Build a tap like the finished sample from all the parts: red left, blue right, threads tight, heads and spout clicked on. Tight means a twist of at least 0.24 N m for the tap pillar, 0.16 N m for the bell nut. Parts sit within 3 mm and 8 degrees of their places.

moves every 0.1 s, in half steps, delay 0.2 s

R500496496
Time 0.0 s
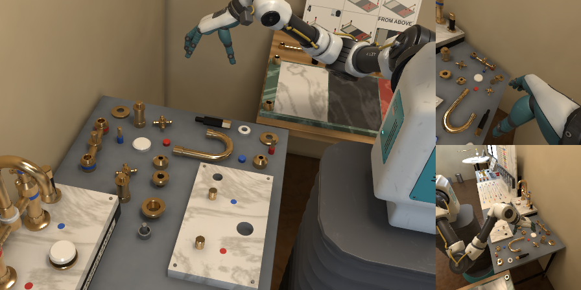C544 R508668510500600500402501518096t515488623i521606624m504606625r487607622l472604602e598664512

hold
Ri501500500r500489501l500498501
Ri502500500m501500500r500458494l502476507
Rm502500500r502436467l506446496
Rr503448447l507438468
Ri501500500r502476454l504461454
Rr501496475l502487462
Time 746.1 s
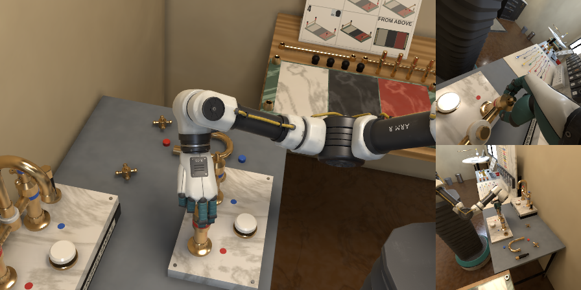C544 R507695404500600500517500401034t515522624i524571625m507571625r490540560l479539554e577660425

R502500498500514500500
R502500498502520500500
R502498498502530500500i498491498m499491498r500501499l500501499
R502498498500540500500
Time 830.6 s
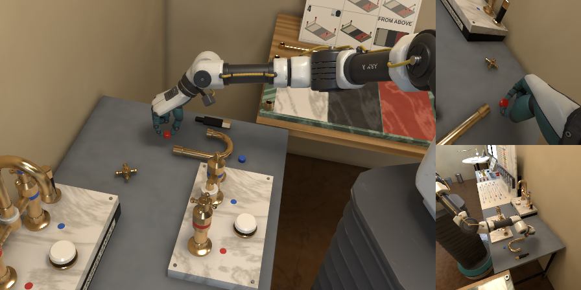C544 R481719491499600500404499474009t515529625i515561626m507544567r490541560l478541555e578649475

R506426434500494498500t500509498i501492498r499501499l501500499
R508436426500494498500t501510497i502491497m500500499
R510442418500494500500t501511497i501490497m500500497r500501498l500501498
R512446418498492500500t502512497i502489497r500501498
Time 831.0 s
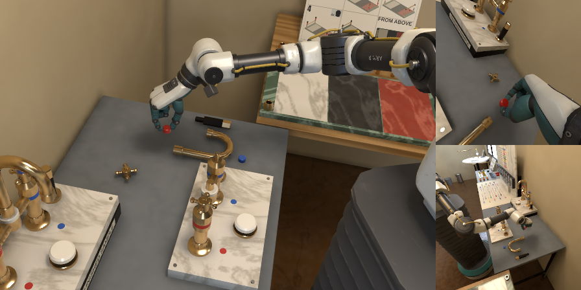C544 R481703479500600501405500470008t515529625i515561626m507544567r490541560l478541554e583640482

R514448420498492500500i502488497r500501498l500501498
R514448418500492500500m500501498r500501498
R514450414500492498500t501510498i501490497
R512450412500492498500t501511497i501489496l500500499
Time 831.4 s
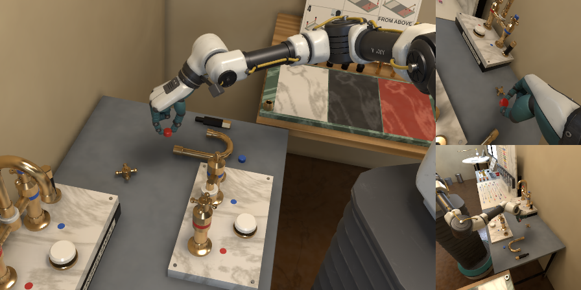C544 R483694466500600500406500466008t515530625i516561626m507544565r490542558l478541553e585634486

R512454412498492500500t501512497i501488496
R514462412498492500500i502489496
R516468410500492500500
R520478406500490500500t501509498i501492498
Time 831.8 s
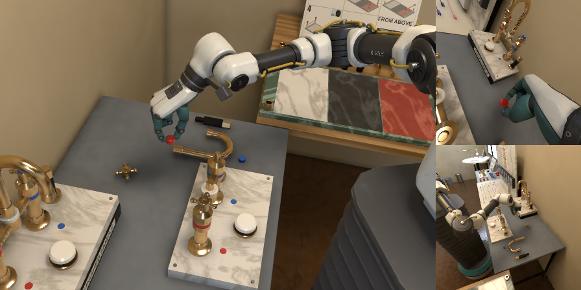C544 R486685449500600501408501462008t515530625i515560626m507545563r490543556l478542551e584638484

R524486404500490500500t501506498i501495498m499499501r500500501l501499501
R526488402500490500500m499499503r500499502l501499502
R528488402500492500500i501494498r500499503l501499503
R538490408500492500500m500500503
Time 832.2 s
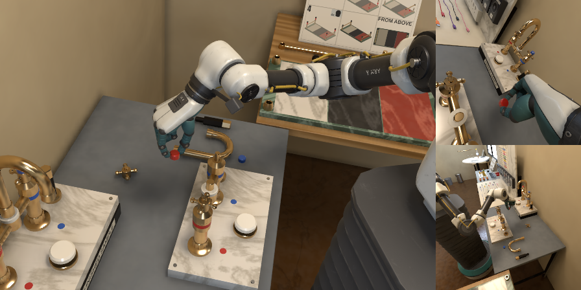C544 R490679429500600500411500455008t516530625i515561626m507545563r490543556l478542551e581656470

R550496418502492500500t501508498i501492498
R558500434502492502500t500509498i501491498m501500500
R556502448500494502500t500510498i501490497m500500499r500500498l500501499
R544502464500496502500t501511498i502489497m500501497r500501498l500501498
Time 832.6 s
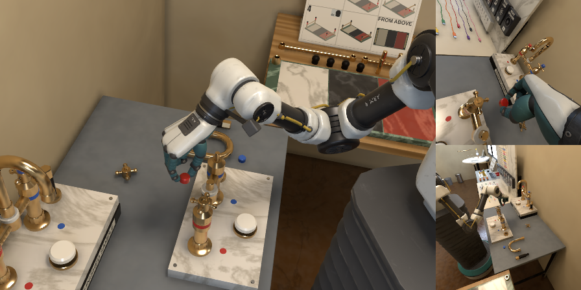C544 R497678411499600500413499450008t516530624i516561625m506544566r490542559l479541554e581673445

R528500476t501511497i502488496r500501497
R514498488t501508498i501492498
R504498494t501506499i500494499m500500501r499500500
Rm500499502r500499502l500499501
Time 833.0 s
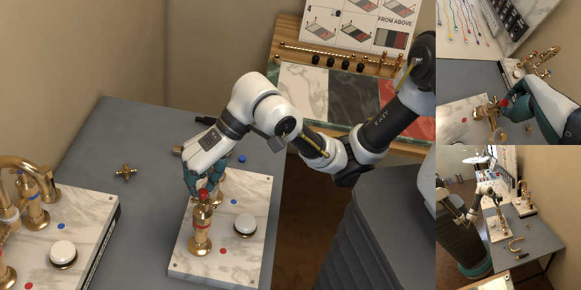C544 R506679404498600500415498448008t515530625i516560626m507545564r490543557l478541552e587679431

Ri501494498m500499503l501499502
Rr500499502
hold
hold
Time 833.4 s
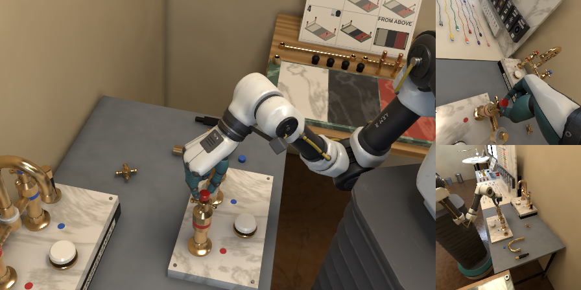C544 R506679403498600500415498448008t515530625i515561626m507544565r490542558l478541552e587680429

hold
hold
R500500498
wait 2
R500498496
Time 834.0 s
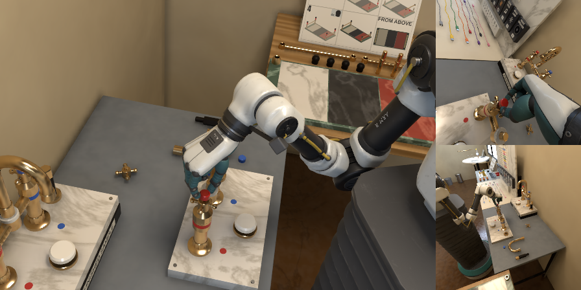C544 R506679403498600500415498448008t515530625i515561626m507544567r490541559l479540554e587680429

hold
hold
R498500498
R498502500
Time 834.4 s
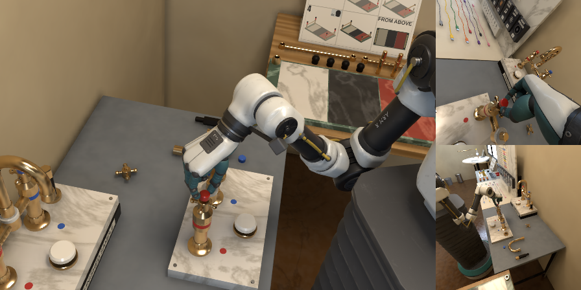C544 R506679403498600500415498448008t515530625i515561626m507544567r490541559l479540554e588680429

R498502500
R500502500
hold
hold
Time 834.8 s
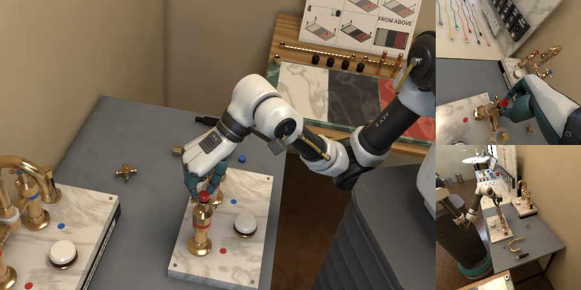C544 R506680404498600500415499448008t515530625i515561626m507544567r490541559l479540554e588680430

hold
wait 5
R500496500
R500498500
hold
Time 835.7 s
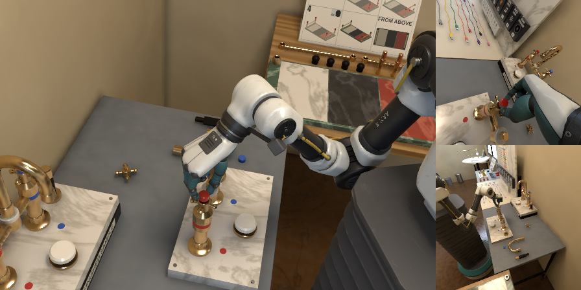C544 R506680404498600500415498448008t515530625i515561626m507544567r490541559l479540554e588679430

R500500498
R500502498
R500502498
R500502498
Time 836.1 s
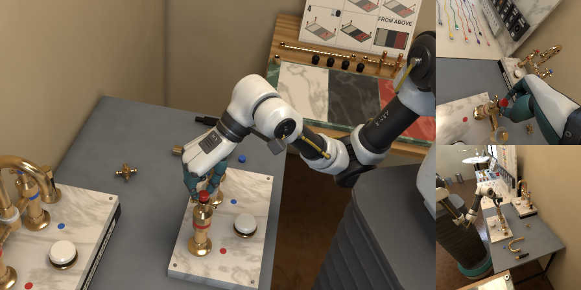C544 R506680404498600500415498448008t515530625i515561626m507544567r490541559l479540554e588679431

R500502498
R500504498
hold
hold
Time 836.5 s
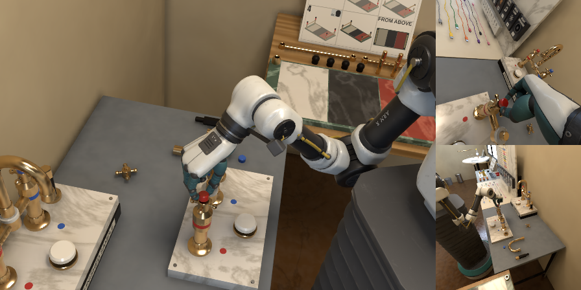C544 R506681404498600500415498448008t515530625i516561625m507544567r490541559l479540554e589679432

hold
hold
hold
R502498496
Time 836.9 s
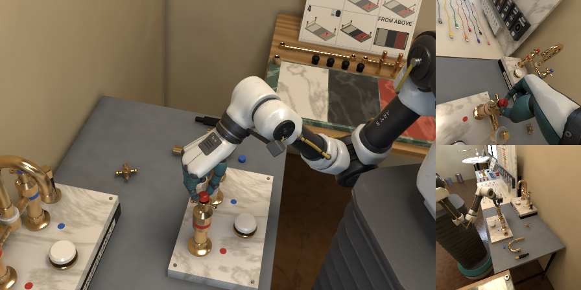C544 R506681405498600500415498448008t515530625i516561625m507544567r490541559l479540554e589679432

R502500496
R502500496
R502498496
hold
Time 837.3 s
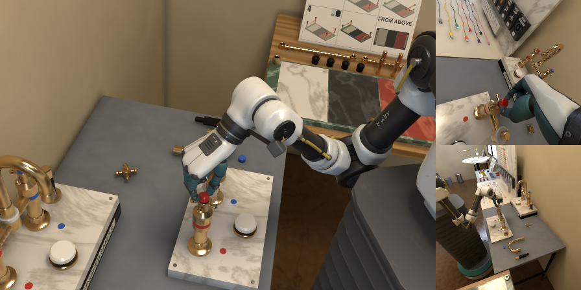C544 R506682404498600500415498448008t515530625i516561625m507544567r490541559l479540554e589679432

hold
hold
R500498496
hold
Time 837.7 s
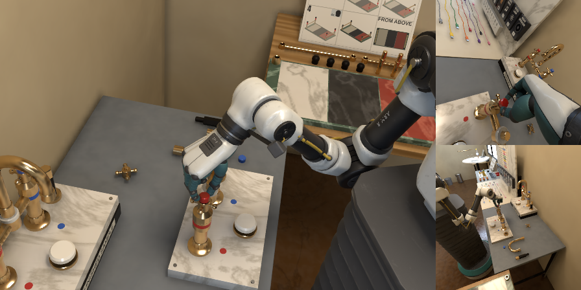C544 R506682404498600500415498448008t515530625i516561625m507544567r490541559l479540554e590680431

hold
hold
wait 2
R500500496
hold
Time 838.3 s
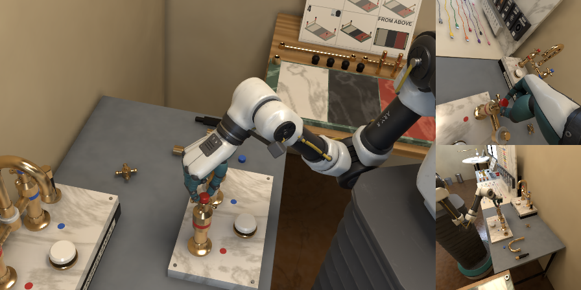C544 R506682404498600500415498448008t515529625i516561625m507544567r490541559l479540554e590680431

R500502496
hold
hold
hold
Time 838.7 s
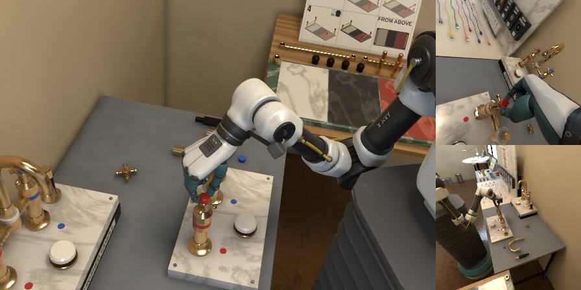C544 R506682404498600500415498448008t515529625i516561625m507544567r490541559l479540554e590680430

hold
Rt501503499i500497499
Rt500499500i500500501
Rt500498500i500502500
Rt500496500i500504500
R502498498t500493499i500508499m500500502r500500502l500500501
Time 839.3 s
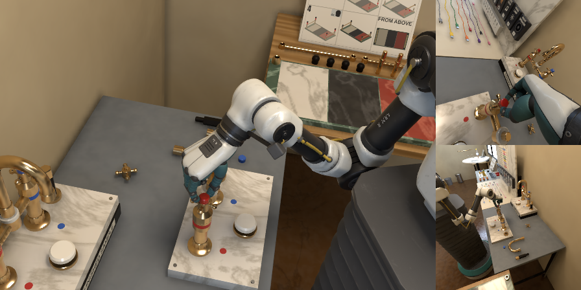C544 R506682404498600500415498448008t515529625i515561625m507544567r490541559l479540554e590680430

Rt500495500m500499503r500498503l500500503
Rt500498500m500499504r500498503
Rt500501500m500499504r500499503l500500503
hold
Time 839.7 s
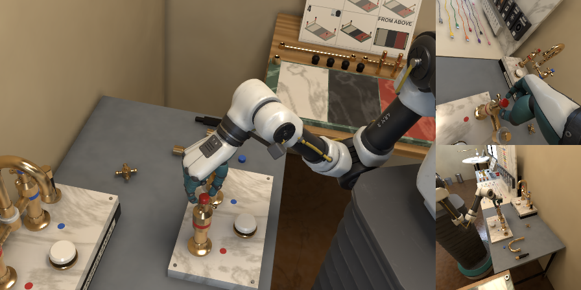C544 R506682404498600500415498448018t515523625i516568625m507544568r490541561l479540555e590680431

Rm500500502r500500502
R500496498m500501502r500500502l500499501
R500492498
R500486498t500501500
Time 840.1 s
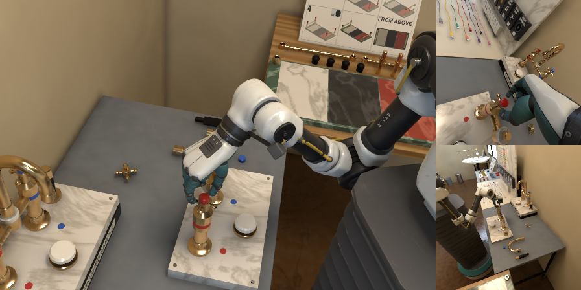C544 R506682404498600500415498448018t515524625i515570625m507543572r490540564l479540558e590680431

R500482498l500500501
R500482498
R498484496
R498488496r500500501
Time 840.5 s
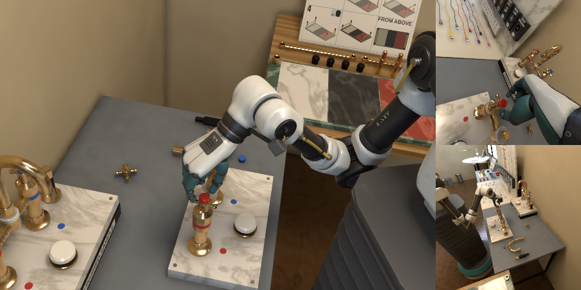C544 R506680404498600500415498448017t515524625i515570625m507544574r490540565l478539559e589679431

hold
hold
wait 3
R494494500500496498500
R486492504500494498500
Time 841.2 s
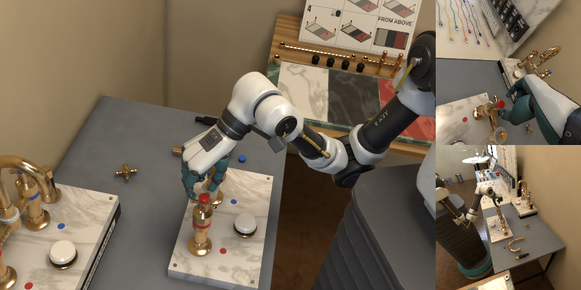C544 R506679404498600500415498448017t515524625i515570625m507544574r490540566l478540559e587679431

R472490516500492498500
R462490524500492498500
R456492532500492498500
R460494532500494498500
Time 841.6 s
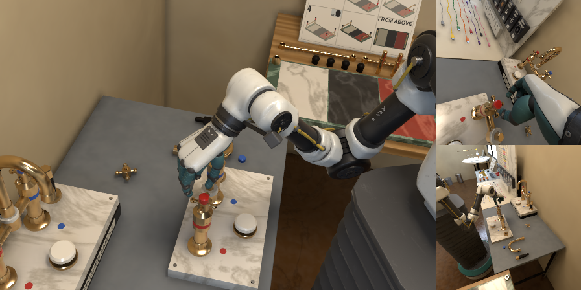C544 R503678406499600500417499445017t515524625i515570625m507544574r490540566l478540559e584677437

R470496524500496500500
R482496516500496500500
R492496506
hold
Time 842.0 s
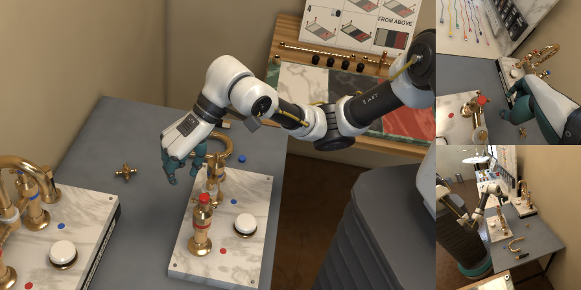C544 R496677412501600500419501441017t515524625i515570625m507544574r490540566l478540559e578670450

hold
hold
B499495504
B498485510
B497475516
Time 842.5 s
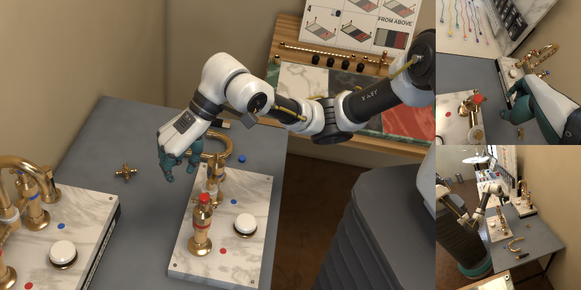C544 R494677413501600500420501440017t515524625i515570625m507544574r490540566l478540559e577668452

B496468521
B495464523
B495462525
B495464523
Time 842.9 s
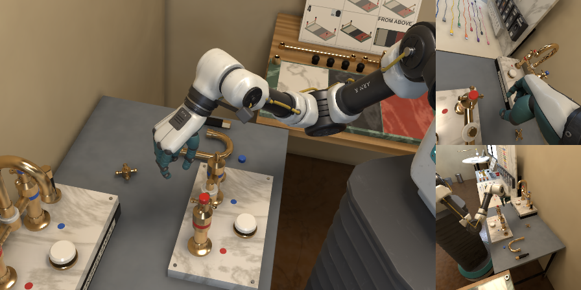C544 R492677416500600501422501437017t515524625i515570625m507544574r490540566l478540559e572668461

B496469520
B497477515
B498487509
hold
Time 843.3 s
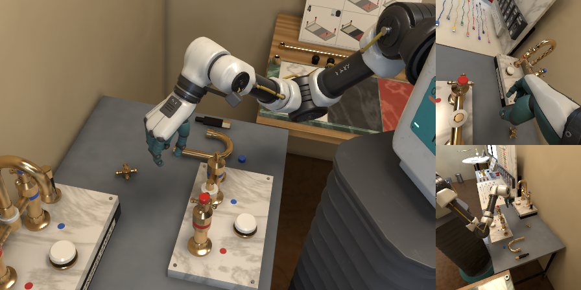C544 R488677425501600500427501432017t515524625i515570625m507544574r490540566l478540559e565668472

hold
hold
hold
hold
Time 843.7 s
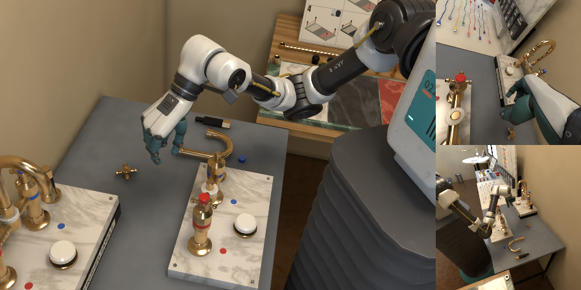C544 R486677426500600500428501430017t515524625i515570625m507544574r490540566l478540559e563669473

hold
hold
hold
hold
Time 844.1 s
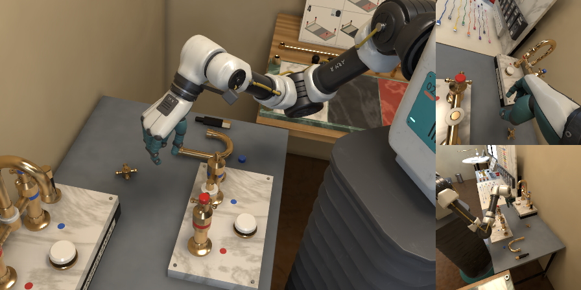C544 R486677426501600500428501430017t515524625i515570625m507544574r490540566l478540559e563668475

hold
R500498498
R500498500
hold
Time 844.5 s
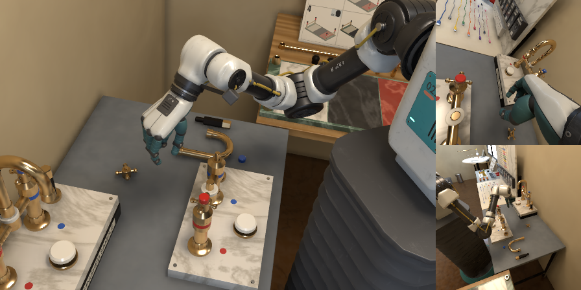C544 R486677426500600500428501430017t515524625i515570625m507544574r490540566l478540559e563668475

hold
R498502502t500498500i500502500
R492506510500498500500
R480516526500494500500
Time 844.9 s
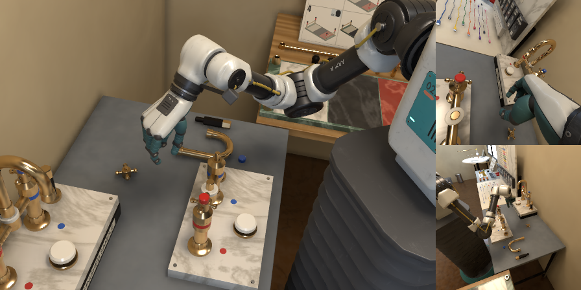C544 R486677426501600500428501430017t515524625i515570625m507544574r490540566l478540559e563668475

R468522540500492500500
R456532552500490500500
R450538558500488500500
R446540560500488502500
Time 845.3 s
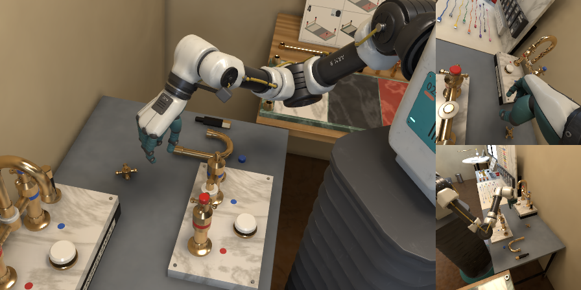C544 R482680431501600500431501428020t515523625i516572625m507544574r490540566l478540559e562664482

R446540558500488502500
R448546556500488502500
R452556552500488500500
R458560550500488500500
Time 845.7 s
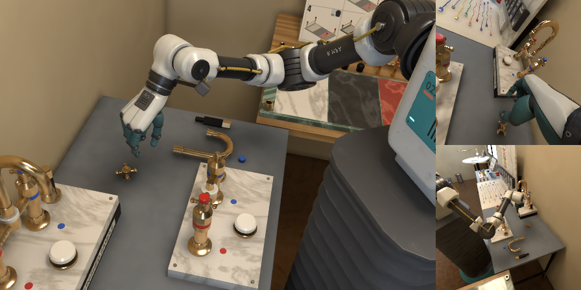C544 R473687441501600500436501423020t515523625i516572625m507544574r490540566l478540559e558658487

R460562548500488502500
R462562548500488502500
R466564542500490502500
R478564532502492502500
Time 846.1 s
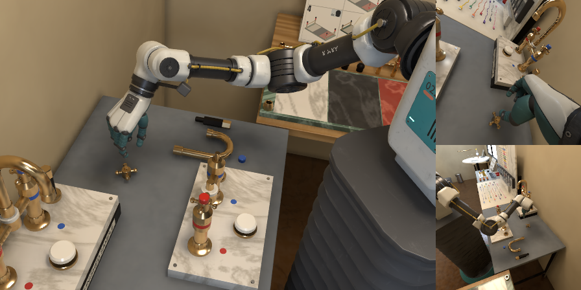C544 R463701454501600500444500417020t515523625i516572625m507544574r490540566l478540559e553658483

R490562520502494500500
R498546510502496500500
R500528502
R502510500
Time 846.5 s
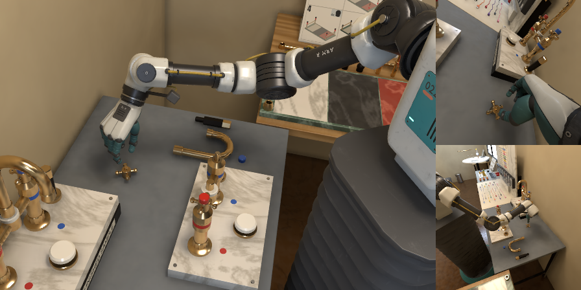C544 R457713460500600500448500414020t515523625i516572625m507544574r490540566l478540559e546657476

hold
hold
hold
hold
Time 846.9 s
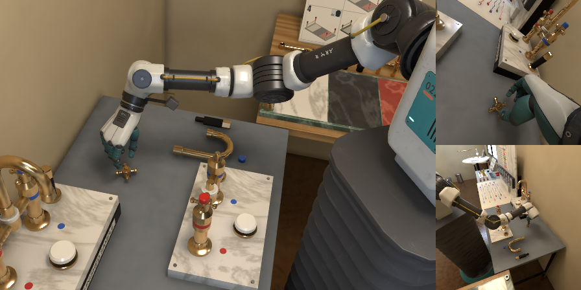C544 R457718461500600500449501414020t515523625i516572625m507544574r490540566l478540559e544658474

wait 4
R504496500
hold
R504494500
hold
hold
hold
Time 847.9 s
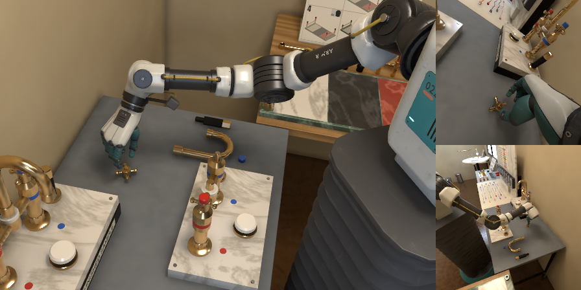C544 R457718461500600501449501414020t515523625i516572625m507544574r490540566l478540559e545658474

R500502500
R500506500
R500514500500498500500
R500520500
R500528498
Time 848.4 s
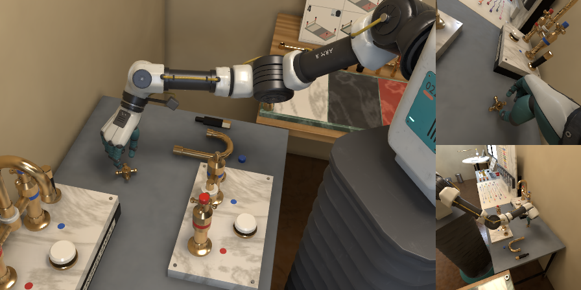C544 R457719462500600500449501414020t515523625i516572625m507544574r490540566l478540559e544657474

R500530498
R504528498
R504522498
R506516498
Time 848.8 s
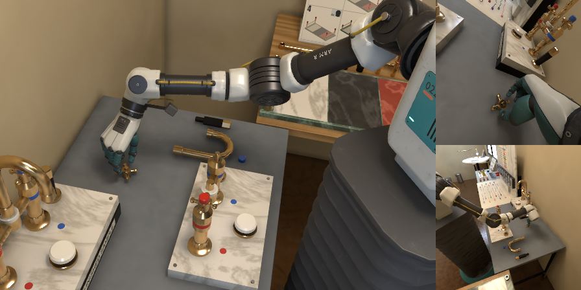C544 R457724462501600500450501413020t515523625i516572625m507544574r490540566l478540559e542657470

R504510498
hold
hold
hold
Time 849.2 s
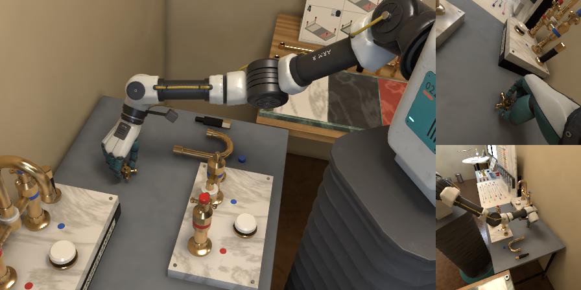C544 R457729462501600500450501413020t515523625i516572625m507544574r490540566l478540559e540657468

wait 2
R504494500
hold
R504494500
hold
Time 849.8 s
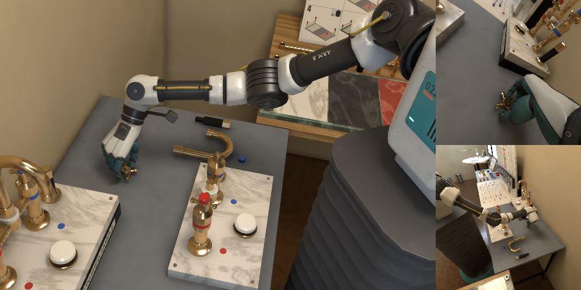C544 R457729462501600500450501413020t515523625i516572625m507544574r490540566l478540559e540657468

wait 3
Rt500507500i500496500
hold
hold
Rt500505500i500496500
Rt500505499i500496500
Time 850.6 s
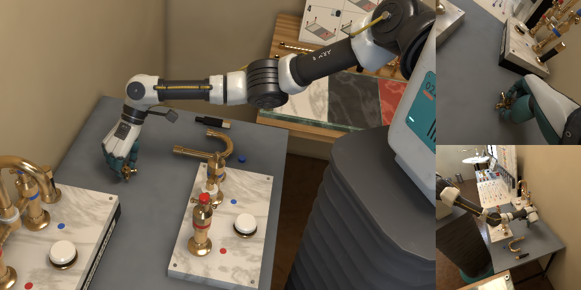C544 R457729462501600500450501413014t515527625i516569625m507544574r490540566l478540559e541657469

Rt500500499i500496500
Rt500502499i500499500
Rt501509498i501492498m500500499r500501498l501500499
Rt502517495i502486495m500500497r500500497l501500497
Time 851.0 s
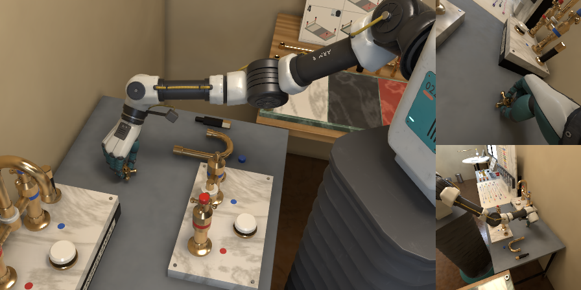C544 R457729462501600500450501413010t515530625i516566626m507544574r490540566l478540559e541657469

Rt502521493i503481493
Rm500500497r500500497
R502494498i502482494m500500497r500500497l500500498
Rm500500497l500500498
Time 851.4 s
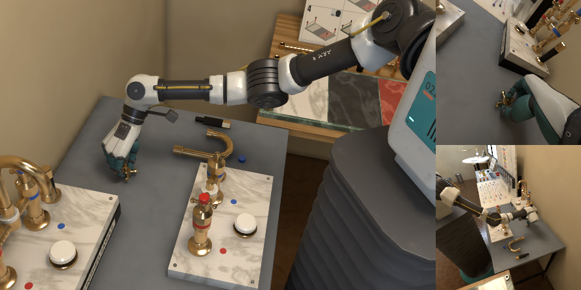C544 R457729462501600500450501413007t516532624i516565625m507544571r490540564l479540557e541657469

Rm500500497r500500497l500500498
Rm500500497l500501498
hold
R502484500m500500497r500501497l500501498
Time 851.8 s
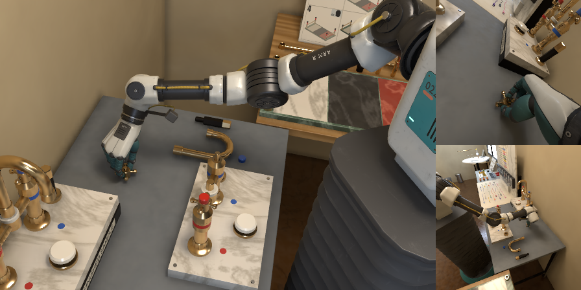C544 R457729462501600500450501413007t516533624i515565625m507544568r490540561l479540555e540657468

R504472500
R506450500500498502500
R510434496500496500500t501518494m500501498r500501499l500501498
R518416492500488500500
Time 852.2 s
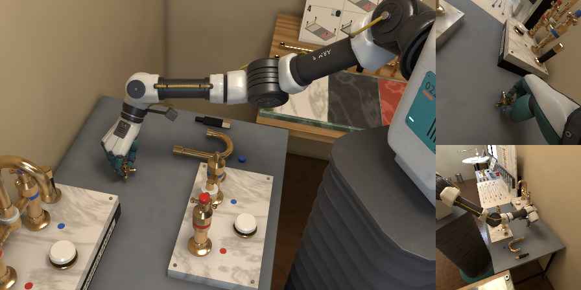C544 R457727462501600501450501413007t516533624i515565625m507544565r490541558l478541553e541657470

R532410486500478500500
R546410480500472500500r499501499
R554414476500470500500
R552416478498468498500
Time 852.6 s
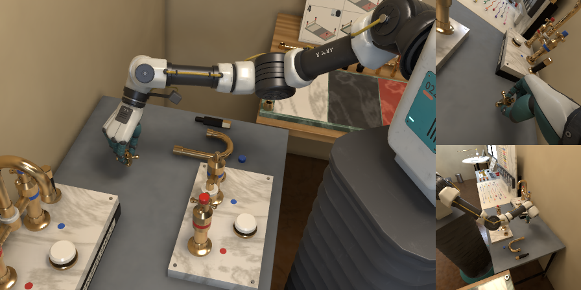C544 R460713461500600501457501410007t515532624i515565625m507545563r490541557l478542551e546657478

R548416480498466498500
R548420480498466498500
R550428478500466498500
R554440476500466500500
